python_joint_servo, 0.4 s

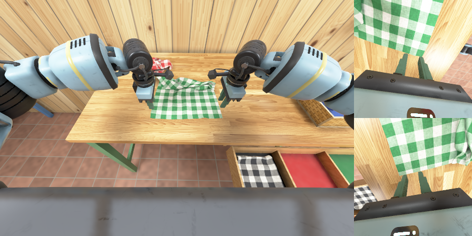R joints 112 40 -81 97 -100 89 -37, 559 -198 864, 10 4 -99, 99 5 10, 28. L joints 119 28 -90 95 -96 87 -23, 546 109 870, 8 0 -100, -100 1 -8, 28. Torso joints 358. Base. Head 0 55. Camera 203 0 1248, 57 0 -82, 0 -100 0
right.servo_j([1.957, 0.706, -1.422, 1.702, -1.739, 1.547, -0.640])
right.gripper.move(0.028)
left.servo_j([2.079, 0.484, -1.574, 1.652, -1.670, 1.523, -0.410])
left.gripper.move(0.028)
torso.move(0.358)
base.move(0.000, 0.000, 0.000)
head.move(0.001, 0.960)

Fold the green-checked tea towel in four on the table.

right.servo_j([1.942, 0.686, -1.478, 1.716, -1.699, 1.577, -0.598])
left.servo_j([2.036, 0.503, -1.620, 1.726, -1.641, 1.498, -0.355])
torso.move(0.356)
